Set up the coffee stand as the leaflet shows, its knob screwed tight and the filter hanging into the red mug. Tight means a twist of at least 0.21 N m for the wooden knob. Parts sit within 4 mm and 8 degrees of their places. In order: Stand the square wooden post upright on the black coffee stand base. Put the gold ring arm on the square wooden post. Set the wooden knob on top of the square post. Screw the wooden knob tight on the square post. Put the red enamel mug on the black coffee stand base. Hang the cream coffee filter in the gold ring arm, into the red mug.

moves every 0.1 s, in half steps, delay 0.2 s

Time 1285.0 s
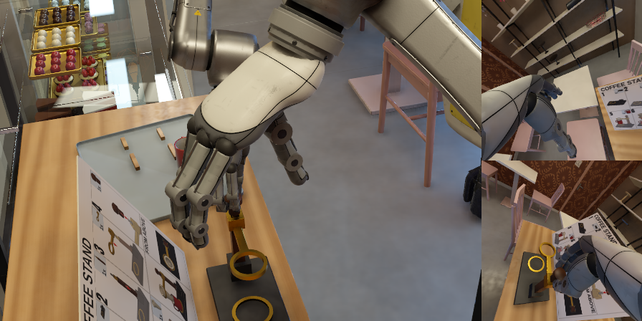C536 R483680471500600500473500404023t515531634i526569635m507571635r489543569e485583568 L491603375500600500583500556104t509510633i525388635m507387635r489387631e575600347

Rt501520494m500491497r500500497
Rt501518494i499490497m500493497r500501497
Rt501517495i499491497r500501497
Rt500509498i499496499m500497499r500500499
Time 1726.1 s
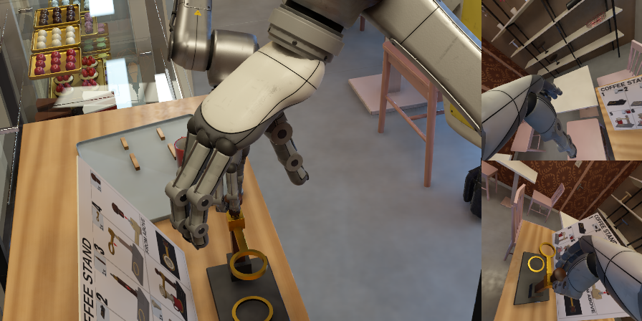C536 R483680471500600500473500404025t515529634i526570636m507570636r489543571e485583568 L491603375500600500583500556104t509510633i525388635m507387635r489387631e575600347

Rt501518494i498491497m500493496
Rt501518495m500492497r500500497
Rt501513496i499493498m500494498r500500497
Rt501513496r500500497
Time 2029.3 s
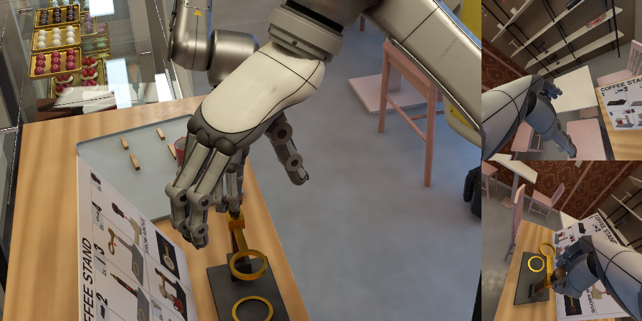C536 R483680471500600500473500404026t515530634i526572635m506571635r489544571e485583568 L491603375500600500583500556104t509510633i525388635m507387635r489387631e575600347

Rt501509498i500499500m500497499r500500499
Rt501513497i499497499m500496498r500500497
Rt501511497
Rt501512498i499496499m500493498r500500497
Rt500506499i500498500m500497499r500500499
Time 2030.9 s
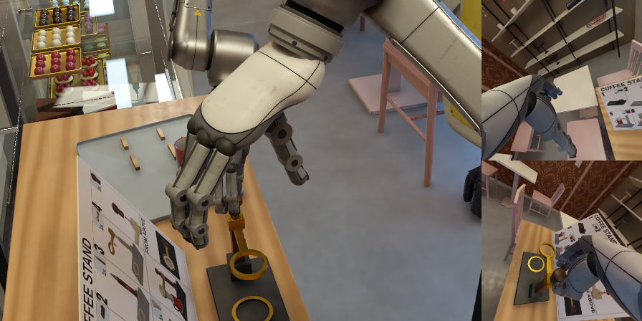C536 R483680471500600500473500404034t514526634i525576635m507576635r489544571e485583568 L491603374500600500583500556104t509510633i525388635m507387635r489387631e575600347

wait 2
Rt501504500i500497500m500496500
Rt501505500i500496500m500495500
Rm500495500
Rt501504500i500496500m500495500
Rt500499500i500496500m500497500
Rt500508498i500498499m500496498r500500499
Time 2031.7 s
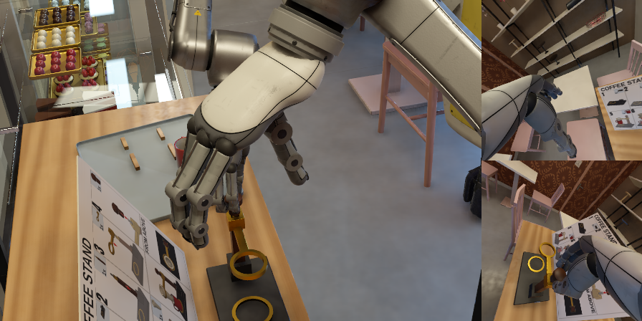C536 R483680471500600500473500404027t515529634i525572635m507571636r489544571e485583568 L491603375500600500583500556104t509510633i525388635m507387635r489387631e575600347

Rt501516496i499495499m499493497r500500497
Rt502521494i499494498m499492496
Rt501519494i499493498r500500497
Rt501515496m500492497r500500497
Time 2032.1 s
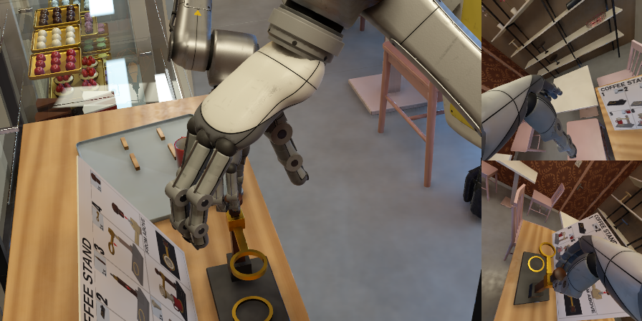C536 R483680471500600500473500404022t515531634i525570635m506570635r489544569e485583568 L491603375500600500583500556104t509510633i525388635m507387635r489387631e575600347

Rt501514496r500500497
Rt501514496r500500497
Rt501514496r500501497
Rt500507498i500497499m500496499r500500499
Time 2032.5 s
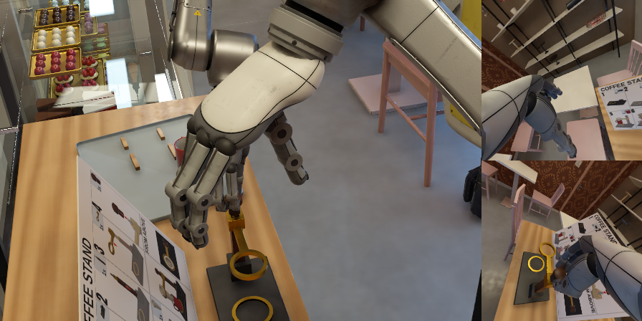C536 R483680471500600500473500404022t515531634i525570635m506569635r489544565e485583568 L491603375500600500583500556104t509510633i525388635m507387635r489387631e575600347

Rt500501500i500501500m500501500r500500502
Rt500499500
Ri500501500m500501500
Ri500501500m500501500
Rt500499500i500502500m500501500
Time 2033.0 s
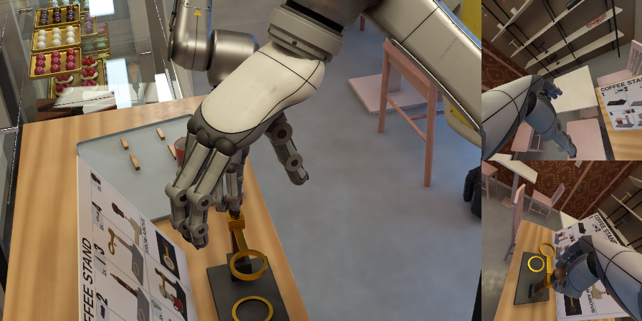C536 R483680471500600500473500404026t515529634i526571635m506571635r489544566e485583568 L491603374500600500583500556104t509510633i525388635m507387635r489387631e575600347

Rt499497500i500504500m500504500
Rt499496500i500503500
Rm500503500
Ri500501500m500502500r500500503
Ri500501501r500499504
Ri500502501r500500504
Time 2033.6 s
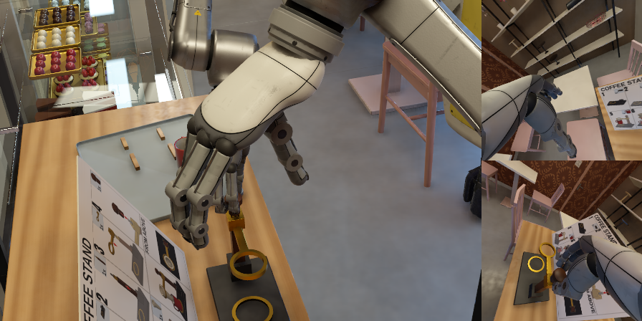C536 R483680471500600500473500404033t514525634i526575635m506575635r489544566e485583568 L491603374500600500583500556104t509510633i525388635m507387635r489387631e575600347

hold
hold
Rt501503500i500496500m500497500r500500501
Rt501505500i500494500m500495500
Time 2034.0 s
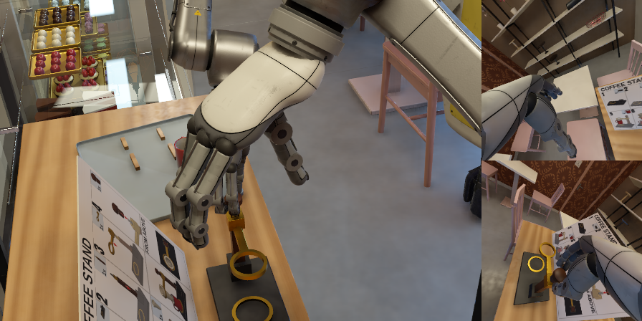C536 R483680471500600500473500404035t514525634i526576636m506576635r489544570e485583568 L491603374500600500583500556104t509510633i525388635m507387635r489387631e575600347

Ri500494500
Rt501504500i500495500m500495500
Rt500499500i500499500m501500500
Rt500508498i499495498m500497498r500500499
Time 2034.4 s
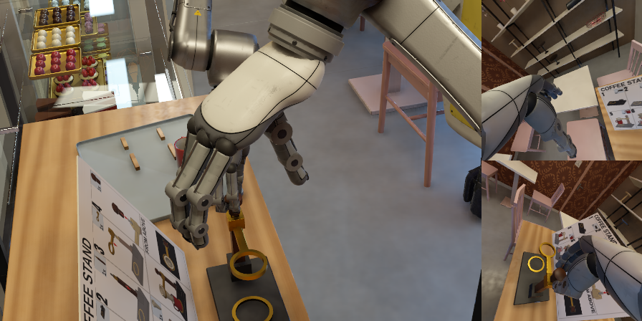C536 R483680471500600500473500404026t515529634i526571636m506571635r489544571e485583568 L491603375500600500583500556104t509510633i525388635m507387635r489387631e575600347

Rt501517495i499491497m500493497r500500497
Rt502523493i498489496m499490496
Rt502522493r500500497
Rt502522493i498488497m500490497r500500497
Rt502522493r500500497
Rt502522493r500500497
Rt501520494i499490497m499492497r500501497
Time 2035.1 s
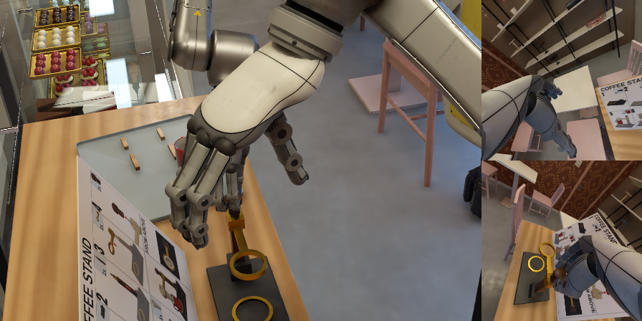C536 R483680471500600500473500404022t515531633i525569635m506569634r489544567e485583568 L491603375500600500583500556104t509510633i525388635m507387635r489387631e575600347

Rt501510497i499495498m500496498r500500499
Rt500501500i499500500m501500500r500500502
Rt500499500i500501500m500501500
Ri500501500m500501500
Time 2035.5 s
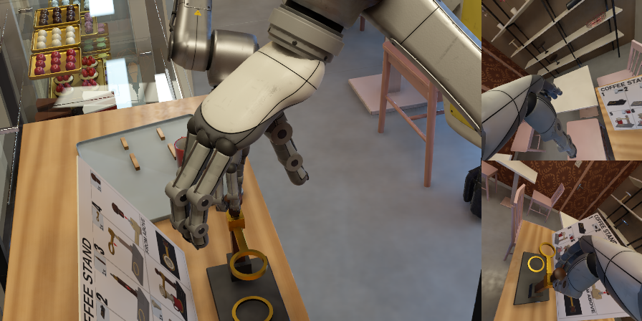C536 R483680471500600500473500404022t515531634i526569635m507569635r489544564e485583568 L491603374500600500583500556104t509510633i525388635m507387635r489387631e575600347

Ri500501500
Rt500499500i500501500m500501500
Rt499496500i500505500m500505500
Rt499494500i500506500m500507500r500499502
Rt499496500m500505500r500499504
Rt500499500r500500504
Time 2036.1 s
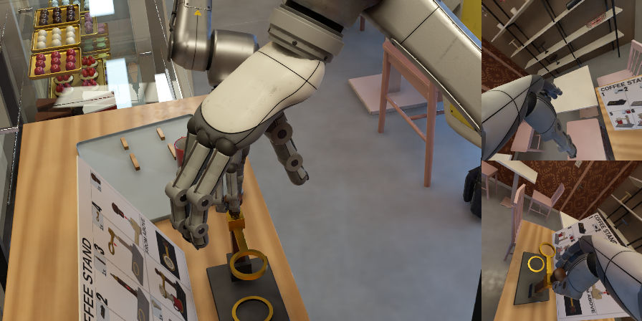C536 R483680471500600500473500404033t514526634i526574636m507575635r489544567e485583568 L491603374500600500583500556104t509510633i525388635m507387635r489387631e575600347

hold
Rr500500502
Rr500500501
hold
Rt500503500i500496500m500497500
Rt501504500i500494499m500496500
